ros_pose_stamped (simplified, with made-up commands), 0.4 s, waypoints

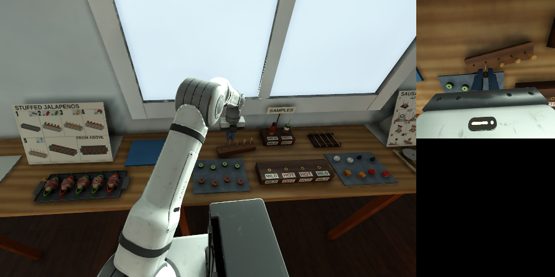R -263 -569 925, 0 0 -100, -100 3 0, 11. Base. Head -96 45. Camera -85 69 1573, -7 -70 -71, -99 10 0
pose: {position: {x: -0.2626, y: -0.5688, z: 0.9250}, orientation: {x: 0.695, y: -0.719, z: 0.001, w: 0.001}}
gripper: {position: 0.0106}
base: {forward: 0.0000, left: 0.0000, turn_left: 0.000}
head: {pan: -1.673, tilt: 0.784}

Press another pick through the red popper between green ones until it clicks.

pose: {position: {x: -0.2626, y: -0.5690, z: 0.9346}, orientation: {x: 0.696, y: -0.718, z: 0.000, w: 0.000}}
gripper: {position: 0.0000}
base: {forward: 0.0001, left: 0.0000, turn_left: 0.000}
